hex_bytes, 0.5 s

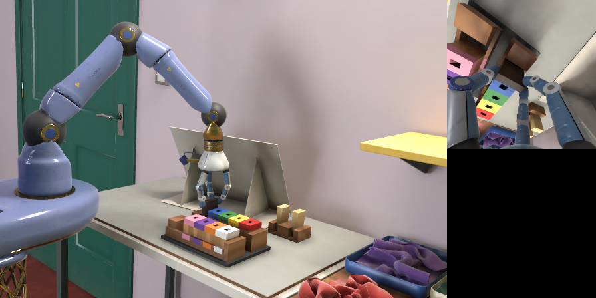R -5 459 1485, 5 100 -1, 61 -2 79, 36, tips 0 -51 148, 9 6 148, -10 11 149. Base. Camera 574, 1 20 98, 100 -6 0

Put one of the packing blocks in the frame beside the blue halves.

7FA7FC81C8077FC7F3DAB800800800800800800800800800800800800
